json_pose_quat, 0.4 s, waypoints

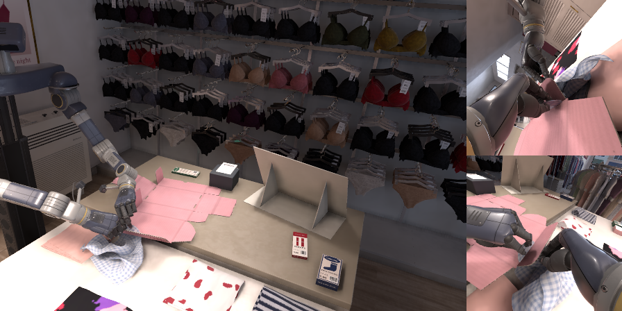R 688 -104 56, -5 45 -89, 91 39 14, 0, tips 13 45 123, 17 52 126, 4 48 124, -10 43 56, -22 42 51. L 678 -40 38, 53 -27 -80, -37 77 -51, 0, tips 11 -38 125, 24 -49 125, 2 -54 126, -10 -43 56, -22 -42 51. Base. Camera 1461 -782 820, -40 82 -41, 88 47 7
{"right": {"position": [0.688, -0.104, 0.056], "rotation": [0.148, -0.522, -0.820, -0.182], "gripper": 0.000, "thumb": [0.013, 0.045, 0.123], "index": [0.017, 0.052, 0.126], "middle": [0.004, 0.048, 0.124], "ring": [-0.010, 0.043, 0.056], "little": [-0.022, 0.042, 0.051]}, "left": {"position": [0.678, -0.040, 0.038], "rotation": [0.230, -0.259, 0.913, -0.214], "gripper": 0.000, "thumb": [0.011, -0.038, 0.125], "index": [0.024, -0.049, 0.125], "middle": [0.002, -0.054, 0.126], "ring": [-0.010, -0.043, 0.056], "little": [-0.022, -0.042, 0.051]}, "base": [0.000, 0.000, 0.000]}

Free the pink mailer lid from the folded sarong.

{"right": {"position": [0.687, -0.101, 0.057], "rotation": [0.151, -0.521, -0.821, -0.179], "thumb": [0.018, 0.070, 0.110], "index": [0.020, 0.036, 0.118], "middle": [0.004, 0.037, 0.117], "ring": [-0.010, 0.042, 0.056], "little": [-0.021, 0.042, 0.051]}, "left": {"position": [0.677, -0.030, 0.028], "rotation": [0.230, -0.265, 0.907, -0.233], "thumb": [0.019, -0.073, 0.109], "index": [0.019, -0.035, 0.119], "middle": [0.005, -0.038, 0.117], "little": [-0.021, -0.042, 0.051]}}
